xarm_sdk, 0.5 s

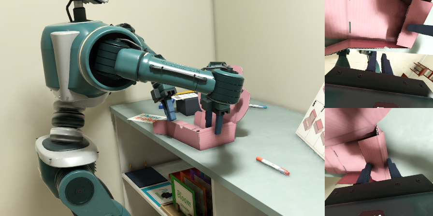R 424 -94 864, -1 21 -98, 9 -97 -21, 45. L 325 30 892, 4 -42 -90, 5 -90 43, 15. Base. Camera -323 -1408 1338, 38 89 -25, 91 -41 -8
right.set_servo_cartesian([423.9, -94.2, 864.3, -168.1, -0.3, 5.0])
right.set_gripper_position(348)
left.set_servo_cartesian([324.8, 30.5, 891.6, 154.8, -1.1, 3.4])
left.set_gripper_position(113)
base.move(0.0, 0.0, 0.0)

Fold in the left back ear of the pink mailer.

right.set_servo_cartesian([424.0, -94.1, 860.4, -168.4, 0.0, 5.1])
right.set_gripper_position(347)
left.set_servo_cartesian([377.2, 103.4, 901.5, 153.8, -9.2, -13.3])
left.set_gripper_position(433)
base.move(-0.2, -0.1, 0.0)
